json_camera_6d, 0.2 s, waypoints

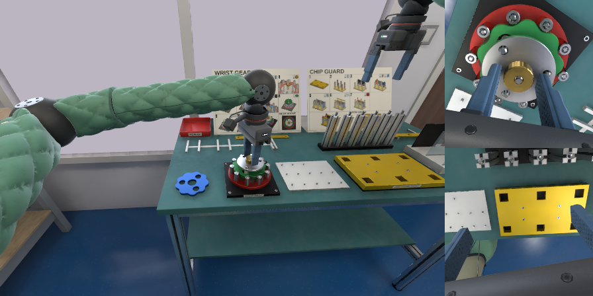R 493 -220 567, 0 84 54, 97 -13 19, 110. L 88 27 569, 1 84 54, -35 -51 79, 40. Base. Camera 423, 0 -84 -54
{"right": {"position": [0.493, -0.220, 0.567], "rotation": [-0.229, -0.527, 0.818, 0.973, -0.126, 0.191], "gripper": 0.110}, "left": {"position": [0.088, 0.027, 0.569], "rotation": [-0.937, 0.195, -0.288, -0.348, -0.506, 0.789], "gripper": 0.040}, "base": [0.000, 0.000, 0.000]}

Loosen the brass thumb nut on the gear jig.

{"right": {"position": [0.493, -0.220, 0.566], "rotation": [-0.229, -0.528, 0.818, 0.973, -0.127, 0.191], "gripper": 0.110}, "left": {"position": [0.088, 0.027, 0.568], "rotation": [-0.937, 0.196, -0.291, -0.351, -0.505, 0.789], "gripper": 0.019}, "base": [0.000, 0.000, 0.000]}
